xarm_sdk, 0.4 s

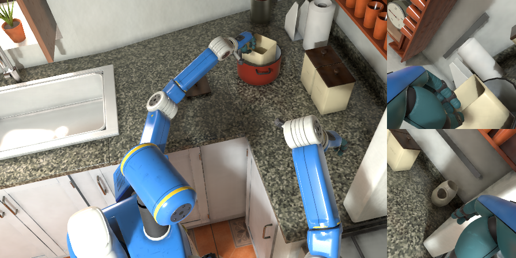R 543 -80 317, 0 0 -100, 100 0 0, 96, tips 15 -12 123, 21 106 124, 4 106 125. L 732 595 173, 46 19 -87, -79 -35 -50, 7, tips 16 -38 122, 22 -59 124, 5 -60 124. Base. Camera 33 -492 1188, 21 61 -77, 90 -44 -10
right.set_servo_cartesian([543.3, -80.0, 316.9, -179.9, 0.1, 90.0])
right.set_gripper_position(850)
right.move_thumb(15.0, -11.9, 123.1)
right.move_index(21.2, 105.6, 124.3)
right.move_middle(4.0, 106.2, 125.3)
left.set_servo_cartesian([732.0, 595.0, 173.4, -150.1, -0.8, -66.3])
left.set_gripper_position(61)
left.move_thumb(16.3, -37.6, 122.2)
left.move_index(21.6, -58.9, 124.2)
left.move_middle(5.4, -60.0, 123.7)
base.move(0.0, 0.0, 0.0)

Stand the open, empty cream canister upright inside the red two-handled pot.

right.set_servo_cartesian([543.2, -80.4, 317.0, -179.8, 0.1, 90.0])
left.set_servo_cartesian([692.4, 572.8, 243.0, -150.1, -0.8, -66.3])
left.set_gripper_position(850)
left.move_thumb(15.5, 11.5, 123.3)
left.move_index(21.7, -104.8, 124.5)
left.move_middle(4.2, -100.2, 126.1)
